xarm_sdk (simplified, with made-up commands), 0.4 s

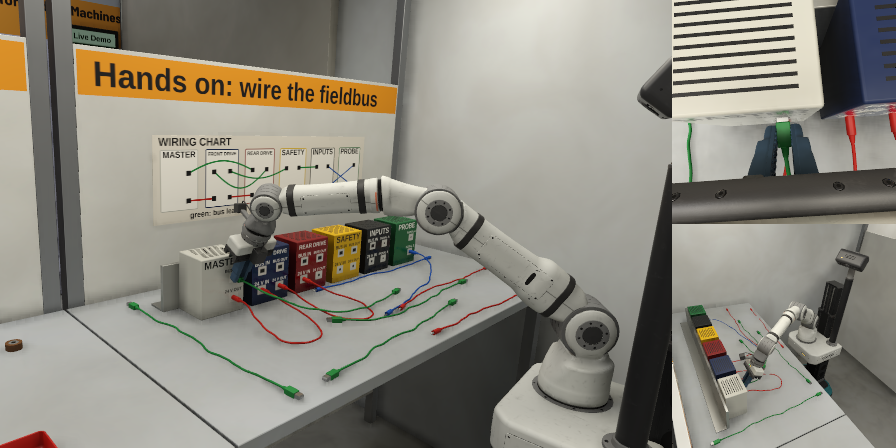R 770 344 102, 46 -5 -89, -9 -100 0, 14. Base. Camera -142 1169 510, 59 -78 -21, -79 -61 6
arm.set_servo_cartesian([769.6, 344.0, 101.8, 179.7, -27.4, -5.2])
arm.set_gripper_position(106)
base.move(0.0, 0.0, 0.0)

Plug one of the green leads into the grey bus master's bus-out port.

arm.set_servo_cartesian([779.7, 342.9, 101.5, 180.0, -28.2, -5.2])
arm.set_gripper_position(0)
base.move(0.1, 0.0, 0.0)
